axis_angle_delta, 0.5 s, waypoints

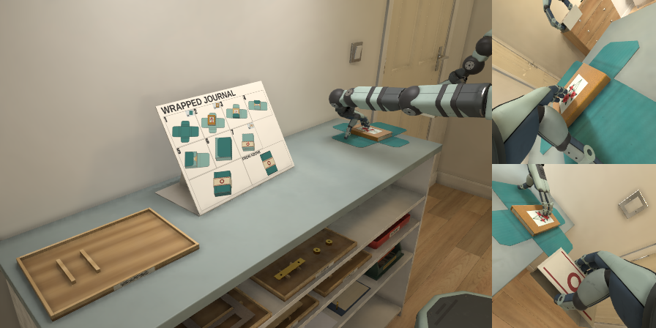R 452 -190 977, 0 0 -100, 100 0 0, 45, tips 13 9 105, 18 71 105, 4 62 105, -10 65 102. L 636 52 875, -1 -15 -99, 4 99 -15, 81, tips 12 28 92, 18 -107 92, 3 -108 93, -11 -108 90. Base. Camera -174 1372 1397, 68 -61 -40, -67 -75 0

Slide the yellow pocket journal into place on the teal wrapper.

right position: 0.0 0.0 0.0; gripper: 3.0; thumb: 0.0 0.6 0.0; index: 0.0 -0.2 0.0; middle: -0.1 -0.3 -0.1; ring: 0.0 -0.1 0.0
left position: 0.0 0.0 -0.2; rotation: 0.75 -0.55 0.38 0.2; thumb: 0.1 0.0 0.0; index: 0.0 0.0 0.0; middle: 0.0 0.0 0.0; ring: 0.0 0.0 0.0
base: 0.0 0.0 0.0
